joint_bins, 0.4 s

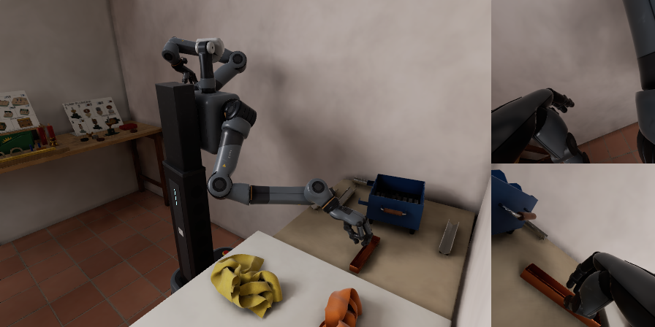R joints -39 14 37 110 -12 -48 61, 170 -713 813, 8 -33 -94, 17 -92 34, 12, tips 17 33 123, 25 61 125, 6 61 124, -13 40 67. L joints 124 7 53 136 -119 -115 -105, 143 355 1238, 0 1 -100, -92 -38 0, 96, tips 17 13 122, 29 -106 123, 6 -107 125, -18 -107 121. Torso joints 637. Base. Camera -605 -1108 1424, 56 74 -37, 79 -62 -4

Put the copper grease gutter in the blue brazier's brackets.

135 124 127 110 118 143 131 32 128 128 128 128 128 128 128 128 128 128 128 128 128 128 128 128 128 128 128 255 128 128 128 128 128 128 128 128 128 128 128 128 129 128 128 128
